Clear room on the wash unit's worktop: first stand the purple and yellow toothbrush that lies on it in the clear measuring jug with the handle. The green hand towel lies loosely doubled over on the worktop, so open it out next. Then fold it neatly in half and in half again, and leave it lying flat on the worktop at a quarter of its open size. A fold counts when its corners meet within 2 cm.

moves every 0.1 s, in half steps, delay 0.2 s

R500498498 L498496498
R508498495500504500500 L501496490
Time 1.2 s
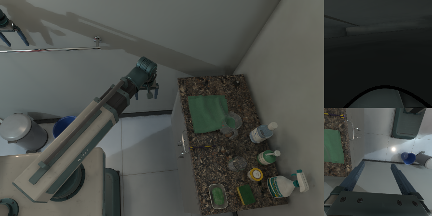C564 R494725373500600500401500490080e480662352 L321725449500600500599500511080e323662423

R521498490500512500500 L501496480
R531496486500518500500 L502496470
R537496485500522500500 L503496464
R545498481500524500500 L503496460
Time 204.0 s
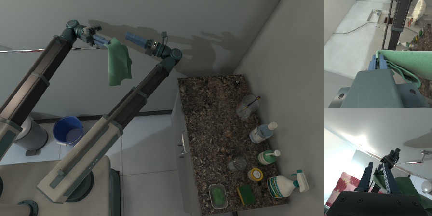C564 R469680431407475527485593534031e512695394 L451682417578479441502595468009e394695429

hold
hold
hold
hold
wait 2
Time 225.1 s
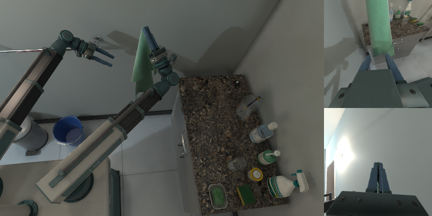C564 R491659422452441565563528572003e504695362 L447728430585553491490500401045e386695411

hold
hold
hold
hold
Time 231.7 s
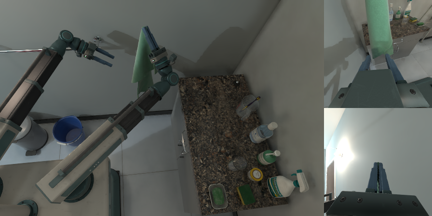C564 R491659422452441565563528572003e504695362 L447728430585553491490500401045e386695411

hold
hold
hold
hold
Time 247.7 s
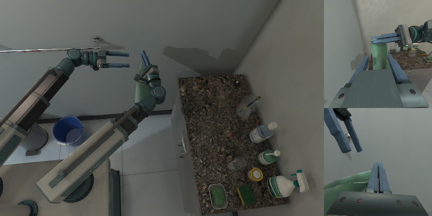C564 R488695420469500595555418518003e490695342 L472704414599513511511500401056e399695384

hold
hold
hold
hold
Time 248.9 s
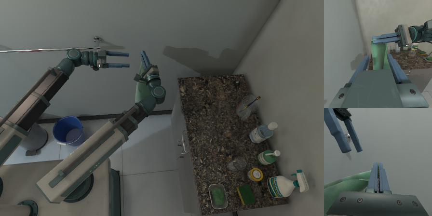C564 R488695420469500595555418518003e490695342 L472704414599513511511500401056e399695384

hold
hold
hold
hold
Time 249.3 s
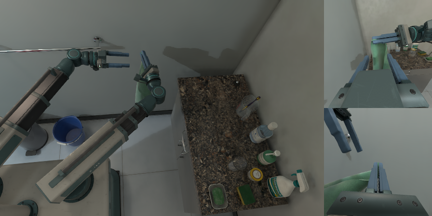C564 R488695420469500595555418518003e490695342 L472704414599513511511500401056e399695384

hold
hold
hold
hold
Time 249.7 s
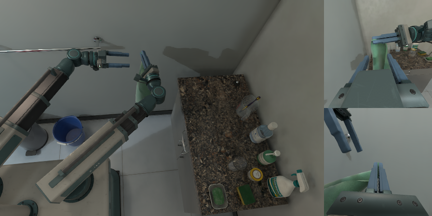C564 R488695420469500595555418518003e490695342 L472704414599513511511500401056e399695384

hold
hold
hold
hold
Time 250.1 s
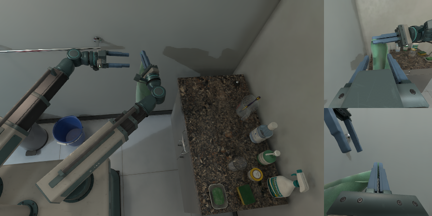C564 R488695420469500595555418518003e490695342 L472704414599513511511500401056e399695384

hold
hold
hold
hold
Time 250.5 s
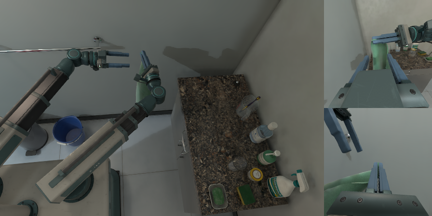C564 R488695420469500595555418518003e490695342 L472704414599513511511500401056e399695384

hold
hold
hold
hold
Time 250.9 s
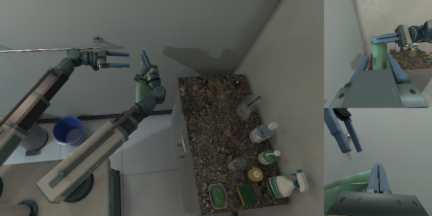C564 R488695420469500595555418518003e490695342 L472704414599513511511500401056e399695384

hold
hold
hold
hold
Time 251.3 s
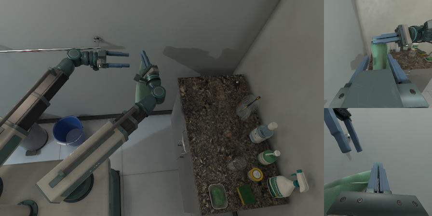C564 R488695420469500595555418518003e490695342 L472704414599513511511500401056e399695384

hold
hold
hold
hold
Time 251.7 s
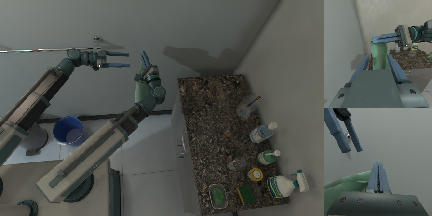C564 R488695420469500595555418518003e490695342 L472704414599513511511500401056e399695384

hold
hold
hold
hold
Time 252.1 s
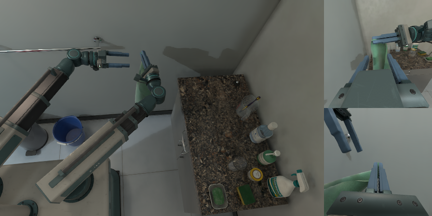C564 R488695420469500595555418518003e490695342 L472704414599513511511500401056e399695384

hold
hold
hold
hold
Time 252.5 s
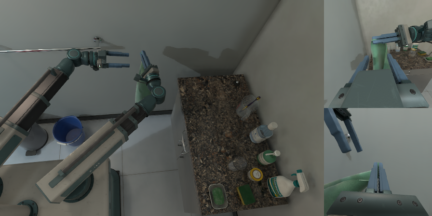C564 R488695420469500595555418518003e490695342 L472704414599513511511500401056e399695384

hold
hold
hold
hold
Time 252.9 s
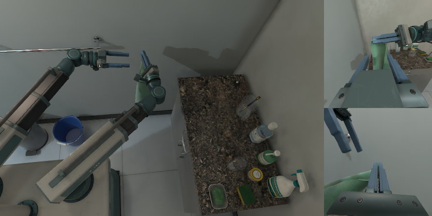C564 R488695420469500595555418518003e490695342 L472704414599513511511500401056e399695384

hold
hold
hold
hold
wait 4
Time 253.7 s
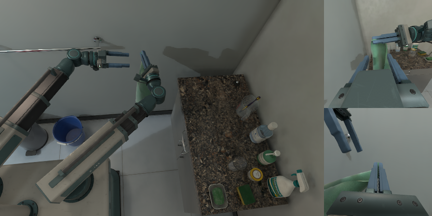C564 R488695420469500595555418518003e490695342 L472704414599513511511500401056e399695384

hold
hold
hold
hold
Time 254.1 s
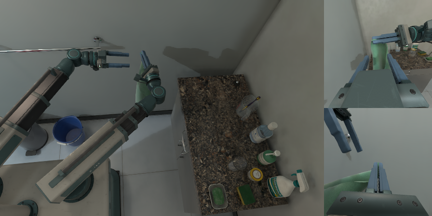C564 R488695420469500595555418518003e490695342 L472704414599513511511500401056e399695384

hold
hold
hold
hold
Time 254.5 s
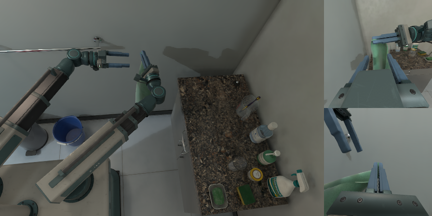C564 R488695420469500595555418518003e490695342 L472704414599513511511500401056e399695384

hold
hold
hold
hold
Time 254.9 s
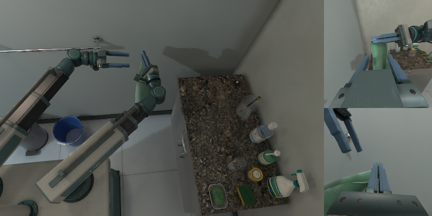C564 R488695420469500595555418518003e490695342 L472704414599513511511500401056e399695384

hold
R496490498502500500500 L496502494500500502500
R496482498506500498500 L495508492500500506503
R496478498508500499500 L495510490500500506500
R496474498510500499500 L495512490499498508500
